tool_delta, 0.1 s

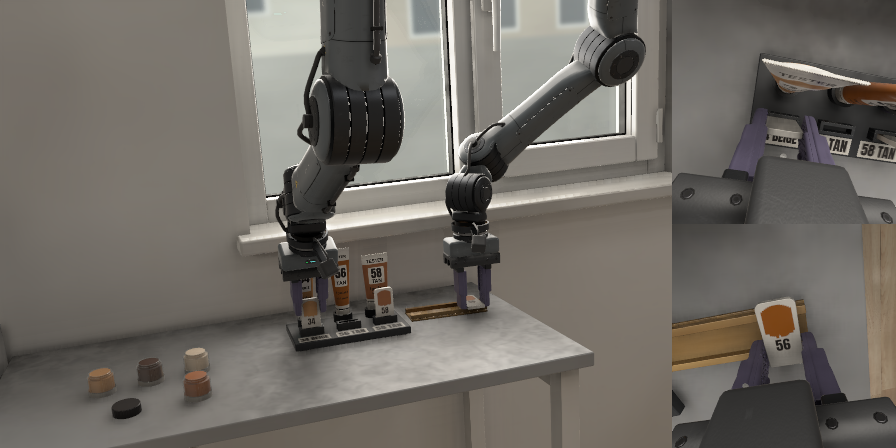R 228 426 1254, 0 100 0, 99 0 16, 34. L -78 379 1160, -7 94 33, 98 -1 22, 33. Base. Camera 1211, -2 20 98, 100 8 0

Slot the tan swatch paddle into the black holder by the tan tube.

R500500500500500500466 L500500500500500500511 B500500500
